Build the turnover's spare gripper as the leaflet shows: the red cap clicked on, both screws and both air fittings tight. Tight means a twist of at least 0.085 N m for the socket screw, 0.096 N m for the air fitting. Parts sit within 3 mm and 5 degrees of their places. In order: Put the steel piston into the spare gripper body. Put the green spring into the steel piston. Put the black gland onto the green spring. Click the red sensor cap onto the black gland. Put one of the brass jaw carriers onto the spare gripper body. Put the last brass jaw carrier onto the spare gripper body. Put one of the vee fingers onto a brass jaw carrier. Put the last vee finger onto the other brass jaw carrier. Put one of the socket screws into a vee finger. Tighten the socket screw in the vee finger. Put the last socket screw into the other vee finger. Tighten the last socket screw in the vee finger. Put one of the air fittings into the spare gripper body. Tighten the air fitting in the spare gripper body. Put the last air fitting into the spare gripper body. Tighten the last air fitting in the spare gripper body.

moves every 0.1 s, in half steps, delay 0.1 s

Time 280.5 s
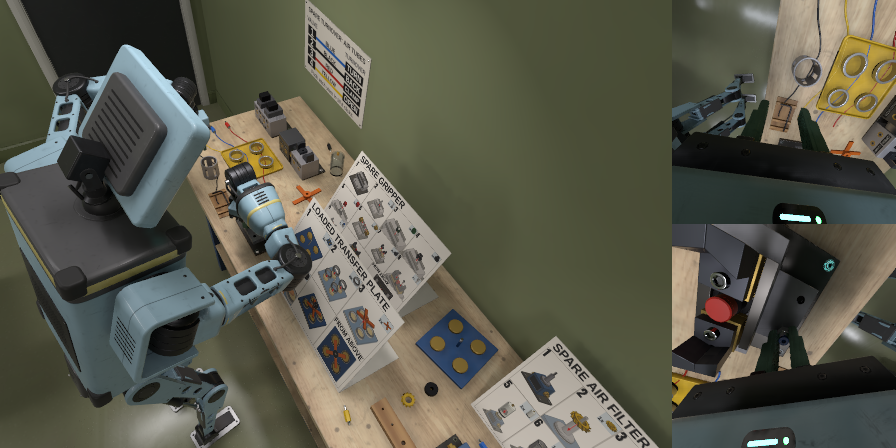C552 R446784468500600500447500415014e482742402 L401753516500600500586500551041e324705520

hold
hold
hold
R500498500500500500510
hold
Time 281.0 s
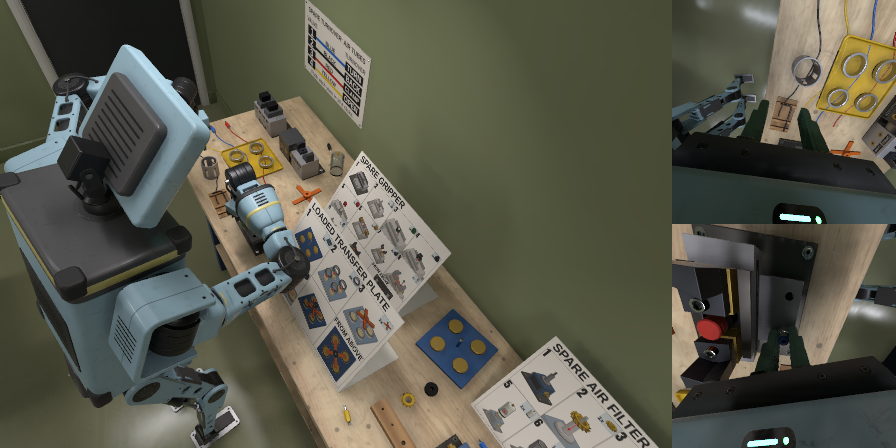C552 R446784469500600500438500422014e482743402 L401753516500600500586500551041e324705520

hold
hold
R500502500500474500500
R500502500500430500500
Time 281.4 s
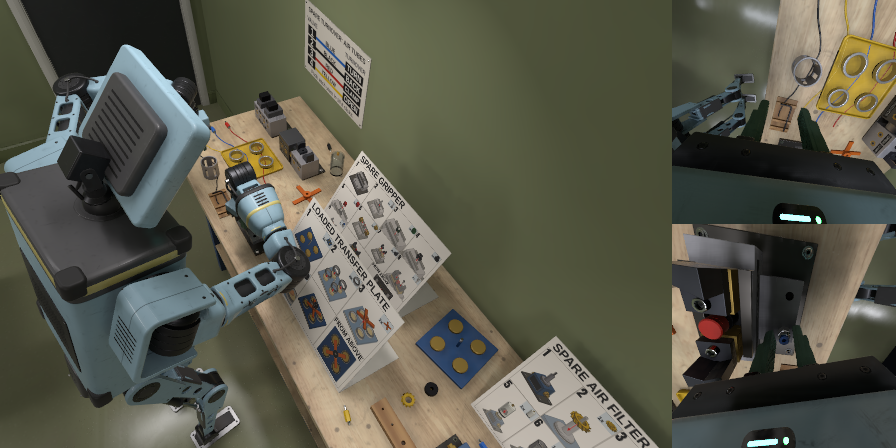C552 R446784469500600500438500422024e482743402 L401753516500600500586500551041e324705520

R501500498500400500500
R500500500500390500500
R500500500500388500500
R500500500500388500500
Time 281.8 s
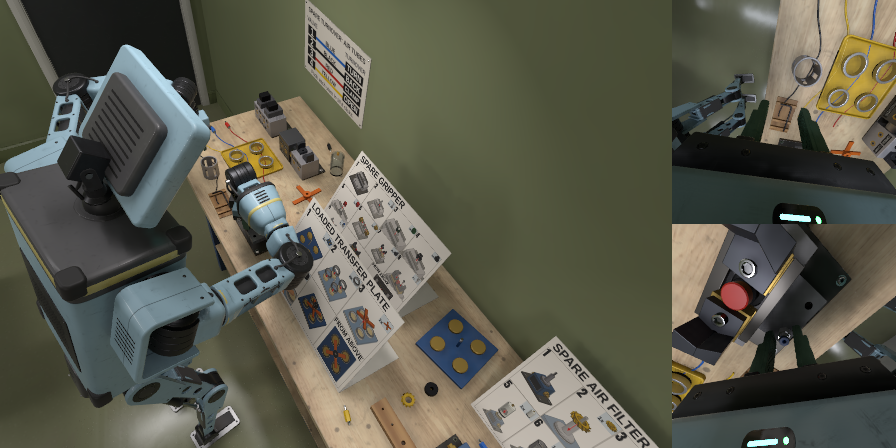C552 R446784469500600500509500400024e485737403 L401753516500600500586500551041e324705520

R500500500500390500500
R500498500501390498500
R500498500501390498500
R500500500500390500500
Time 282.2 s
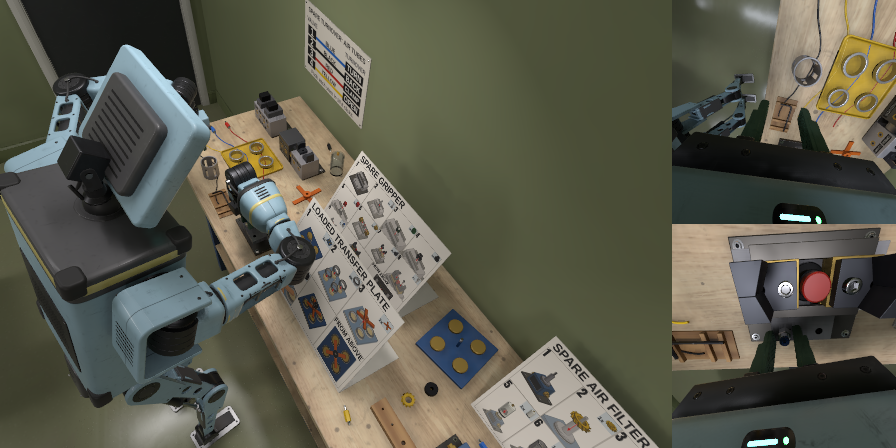C552 R446784469500600500580500440024e486732404 L401753516500600500586500551041e324705520

R500500500500388500500
R500500500500390500500
R500500500500390500500
R500500500500388500500
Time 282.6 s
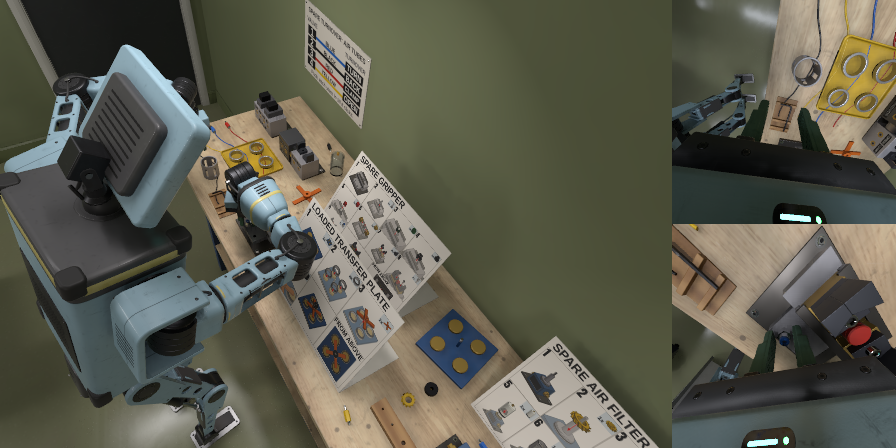C552 R446784469500600500598500520024e487728404 L401753516500600500586500551041e324705520

R500500500500390500500
R500500500501390498500
R500500500500390500500
R500498500500388500500
